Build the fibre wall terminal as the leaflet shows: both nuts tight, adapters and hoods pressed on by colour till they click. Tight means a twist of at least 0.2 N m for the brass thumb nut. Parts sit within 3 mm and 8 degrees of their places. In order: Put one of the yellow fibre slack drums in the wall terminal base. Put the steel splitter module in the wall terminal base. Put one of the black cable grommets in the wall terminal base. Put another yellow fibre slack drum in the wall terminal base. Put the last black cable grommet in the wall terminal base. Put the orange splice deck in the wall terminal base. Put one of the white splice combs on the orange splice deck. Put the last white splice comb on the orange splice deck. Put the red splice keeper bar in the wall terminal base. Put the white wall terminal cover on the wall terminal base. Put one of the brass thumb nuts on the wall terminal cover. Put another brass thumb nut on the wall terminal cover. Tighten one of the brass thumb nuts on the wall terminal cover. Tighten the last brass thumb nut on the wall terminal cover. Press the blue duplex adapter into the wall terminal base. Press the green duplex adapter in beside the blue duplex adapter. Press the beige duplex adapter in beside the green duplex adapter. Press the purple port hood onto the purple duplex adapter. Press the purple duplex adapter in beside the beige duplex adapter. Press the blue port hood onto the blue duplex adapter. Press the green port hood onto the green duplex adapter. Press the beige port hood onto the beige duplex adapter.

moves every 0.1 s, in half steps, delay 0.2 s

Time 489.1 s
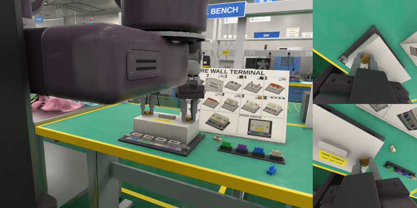C512 R534555445501600499600499496025e524437412 L495556467501600501600499496025e469440438

R498500499502606501500 L498502496499608502500
R498500499500606500500 L498502496499606502500
R498500499500606500500 L499502497500606500500
R498500499500606500500 L499502497500608500500
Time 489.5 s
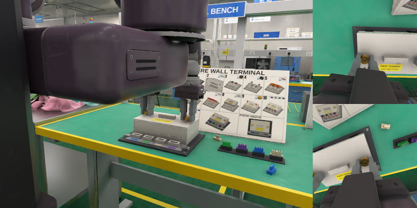C512 R533555445500600500565500424025e524437412 L495556467501600500566499425025e469440438

R499500497500606500500 L499502497502608501500
R499500497502606501500 L499502497502606501500
R499500497500606500500 L499502497500606500500
R501500498500606500500 L499502497500608500500
